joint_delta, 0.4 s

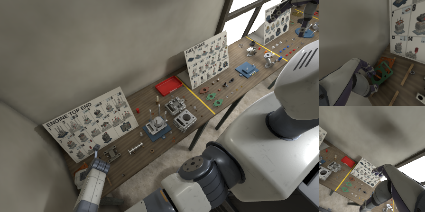R joints 51 121 4 122 126 -89 29, 275 -358 622, 0 0 -100, 100 0 0, 96, tips 15 -12 123, 21 106 124, 4 106 125, -13 107 122, -28 104 102. L joints 35 87 -75 107 30 -62 115, 389 562 91, 0 0 -100, -41 -91 0, 26, tips 15 -26 125, 24 -67 125, 7 -67 125, -10 -40 66, -21 -39 60. Torso joints 829. Base. Camera 87 344 950, 44 -31 -84, -58 -82 0

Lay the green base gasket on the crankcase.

L486474495458503491545500i500500500m500500500r500500500l500500500 B500500500
